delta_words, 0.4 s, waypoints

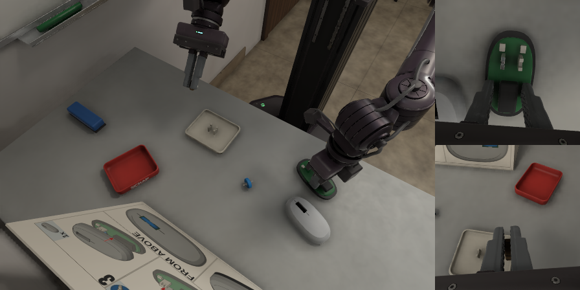R -66 452 451, -27 64 -72, -94 0 35, 7. L 232 569 264, -1 100 0, 86 1 52, 32. Camera 595, -1 85 53, 100 1 0

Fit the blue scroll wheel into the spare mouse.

R right 0 close 7 L left 8 up 27 near 1 tipright 1
